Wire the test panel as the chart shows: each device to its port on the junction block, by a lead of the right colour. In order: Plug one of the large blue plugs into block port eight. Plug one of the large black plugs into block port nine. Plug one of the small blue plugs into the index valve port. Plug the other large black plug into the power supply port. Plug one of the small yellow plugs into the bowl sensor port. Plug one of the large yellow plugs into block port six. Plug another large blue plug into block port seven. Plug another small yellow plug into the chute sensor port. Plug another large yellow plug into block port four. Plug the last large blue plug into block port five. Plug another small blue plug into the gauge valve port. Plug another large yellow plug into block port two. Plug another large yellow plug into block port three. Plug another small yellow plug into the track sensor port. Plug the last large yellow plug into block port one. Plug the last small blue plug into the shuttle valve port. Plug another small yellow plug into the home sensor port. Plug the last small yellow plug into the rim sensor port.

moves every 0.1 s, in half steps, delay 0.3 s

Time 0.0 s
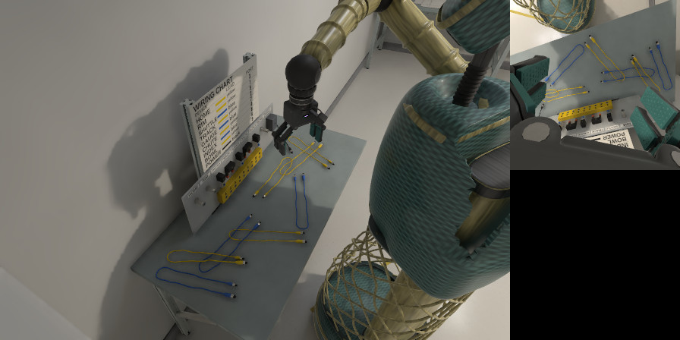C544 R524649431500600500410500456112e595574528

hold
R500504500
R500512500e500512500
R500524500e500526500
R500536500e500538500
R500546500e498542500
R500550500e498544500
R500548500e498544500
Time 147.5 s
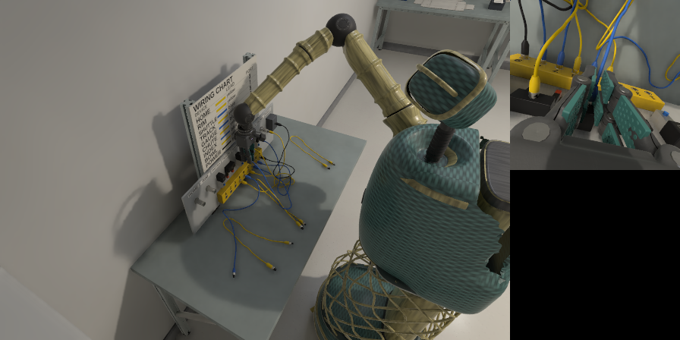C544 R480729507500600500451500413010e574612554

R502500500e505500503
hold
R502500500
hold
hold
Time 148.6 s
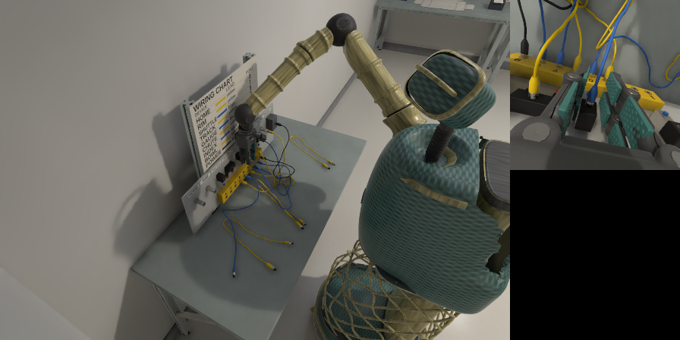C544 R480729507499600501451500413028e575612554

R507484497
R522458488
R541452470500488500500e537472501
R563468449500466500500e536482509
R566492442500444500503e525496515
R554508445500432500500e510510518
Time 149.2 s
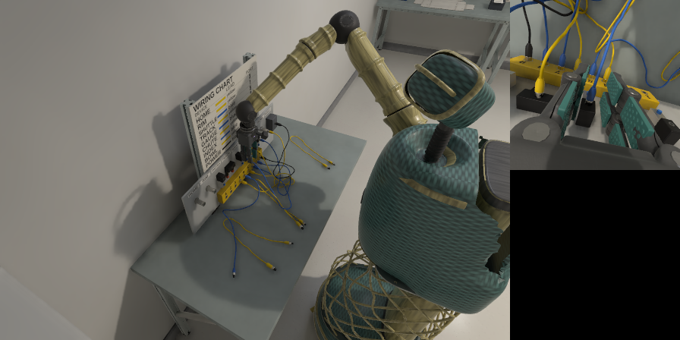C544 R483724506499600501451500413027e578610554

R543518449500426500504e498524521
R539524450500424500500e492528520
R539530452500424500500e485530517
R539534450500424500500e481532516
R539538450498424500503e478534512
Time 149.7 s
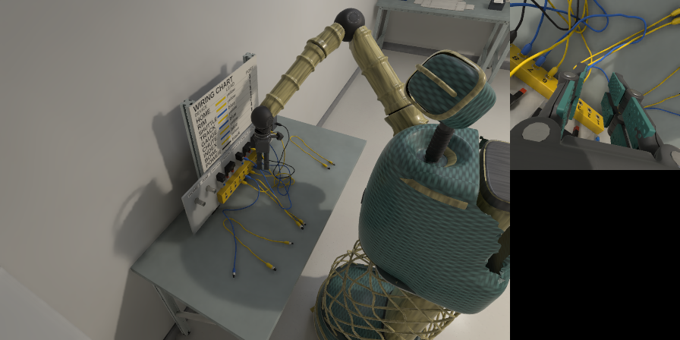C544 R498724491498600501506501400032e583609557

R539540452498426500500e476534511
R539540452498426500500e473534507
R539540450498426500500e468536504
R539542450498424500503e465536501
R537542450498424500500e465534499
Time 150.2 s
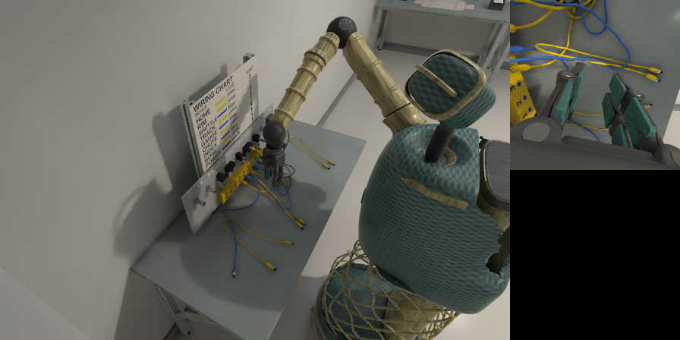C544 R508734478498600499569501428035e578617561

R539542452500426500500e462536493
R539542452500426500500e459534490
R539540450498424500503e457534486
R539540450498424498500e456534482
R536538456498432498500e459530479
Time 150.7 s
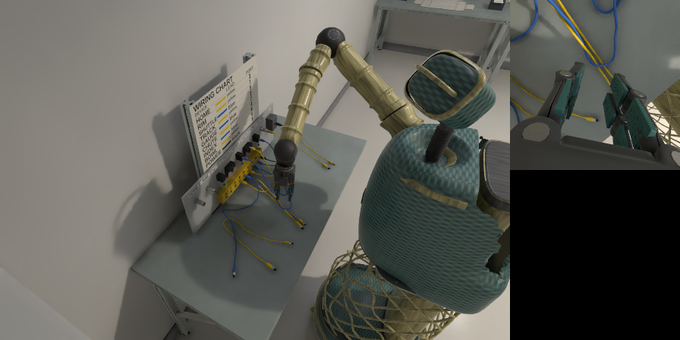C544 R519745465500600498600500490038e568627560

R532532463500442500500e464526481
R521522473500460500500
hold
hold
hold
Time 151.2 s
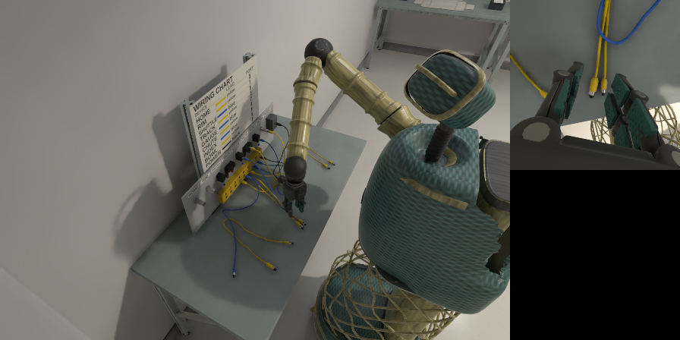C544 R528755453502600498586500550041e557635555

R515512481500498500492
R531524459500498500479
R540534445500496500500e452514454
R540534445500496500486e450522453
R534534457
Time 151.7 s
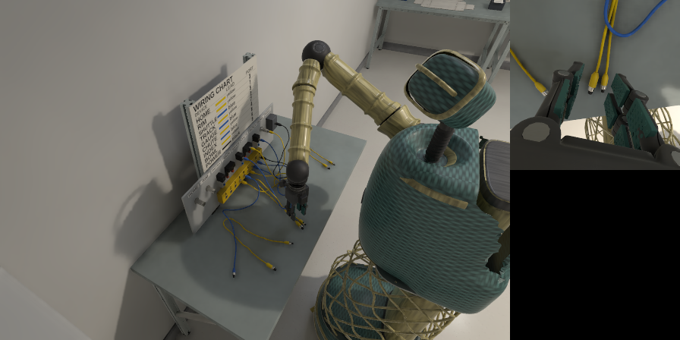C544 R531757450502600498584500554037e554636553

R523532471
R511526486
R503522495
R500520500
R500518500
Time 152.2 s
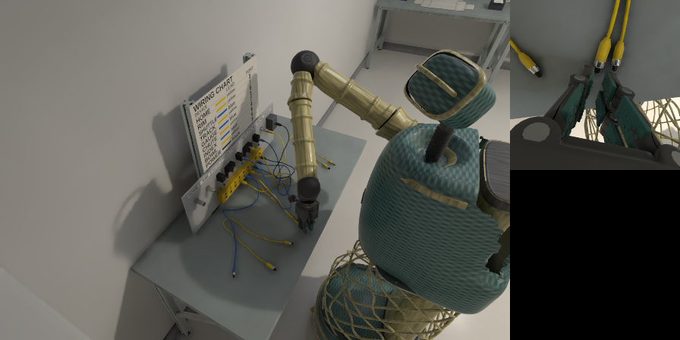C544 R539766439502600498583499556015e542640540

R502516500
R502518500500498500485e493520503
R500508500e497514505
R500504500e498506502
Re500502502
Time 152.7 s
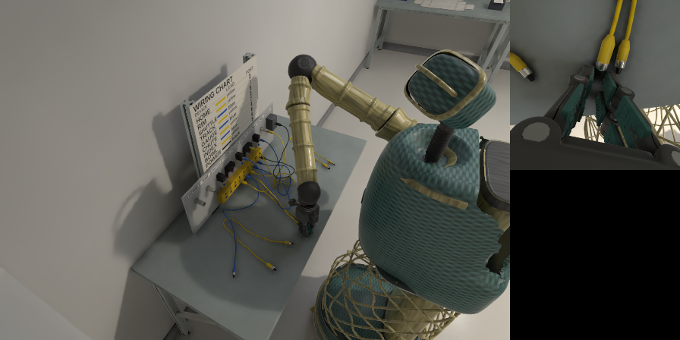C544 R540771439502600498583500556015e539643538

hold
hold
hold
R484500489500512498500
R465498478500524498500
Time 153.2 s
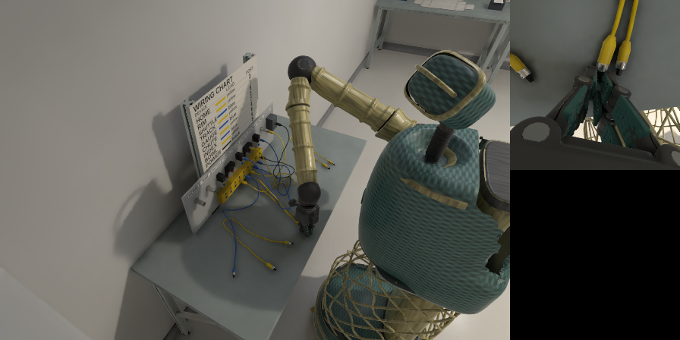C544 R540772439502600498583500556008e539644539

R458498473500526500500
R463498479500520500500
R482500491498512500500
R500500500498502502515e501506506
R505500503
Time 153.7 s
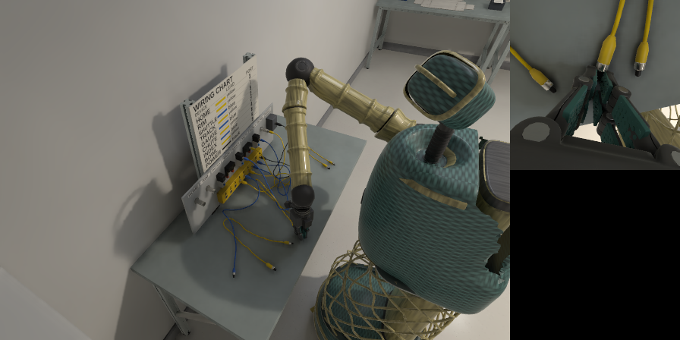C544 R533771434502600498590499543008e537645536

R502500502500500500500
hold
hold
hold
R492502520
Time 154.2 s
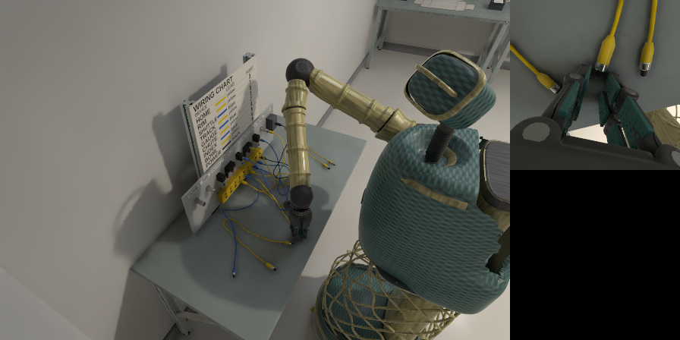C544 R532771434502600497591500541023e537646536

R482502542500498500500
R476502556
R476502554e530504547
R475502550e529504543
R478502545500498500500e525502536
R487504527e514504520
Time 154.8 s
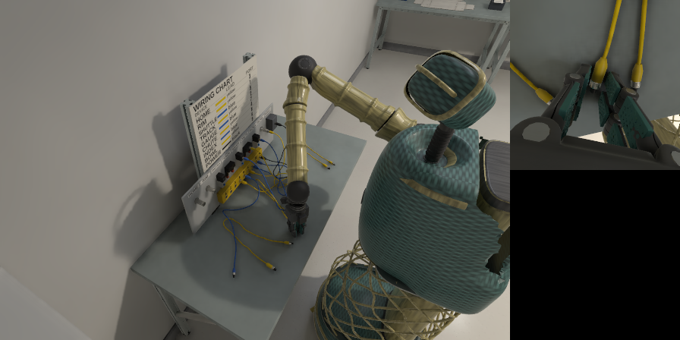C544 R529771441501600497591500542023e541645542

R496506509
hold
R500506500502500500490
R500506500500500500490
R500506500500500500490
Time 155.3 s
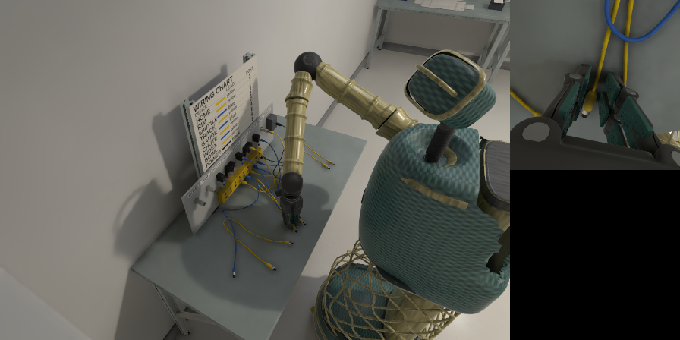C544 R525771450501600497590500543023e546645549

R502506500500500498486
hold
hold
hold
hold
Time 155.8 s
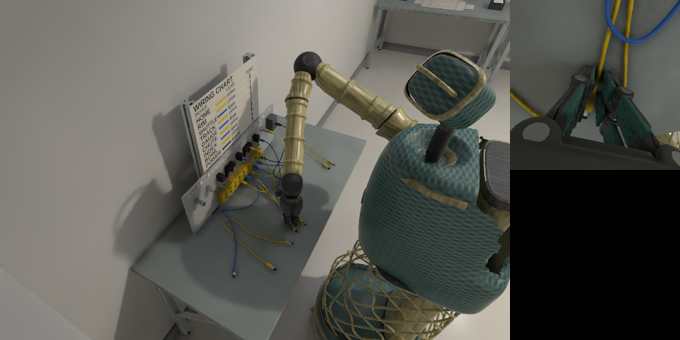C544 R525771450501600497590500543013e546645549

R500476500500504498500
R494448503500512498500e525466513
R482438510500532500500e532462518
R470450516500554500500e527470515
R461470520500566500500e520478508
R458486523500570500500e513484504
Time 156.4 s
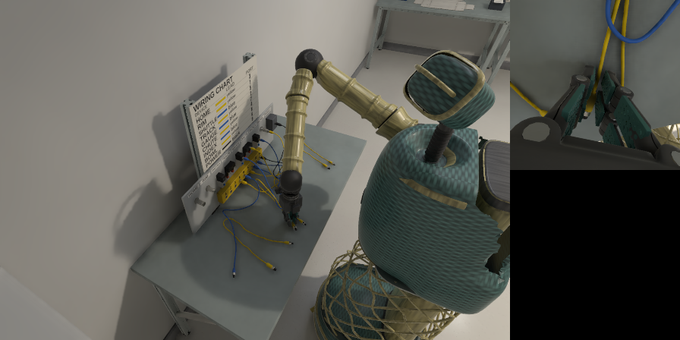C544 R524766451502600497592500539013e548642550

R458492523502570500500e508486500
R459494522502570500500e506486497
R461496522502570502500e506486497
R459494522500570502500e505484495
R459492522500570500500e503484493
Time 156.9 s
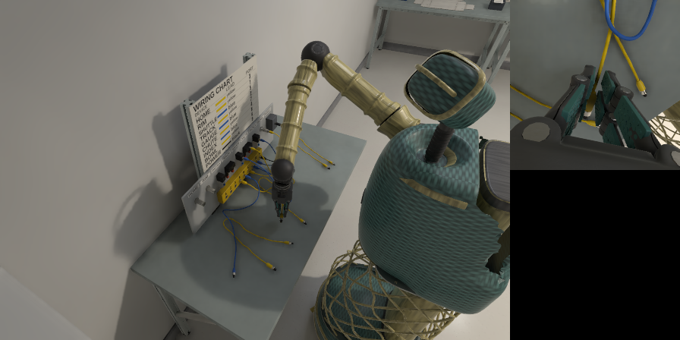C544 R514759456500600497598500482013e553636552

R460494524500570500500e502484491
R460496524502570500500e502482491
R459494522502570500500e500484488
R459494522500570500500e499484486
R459494522500570502500e499484486
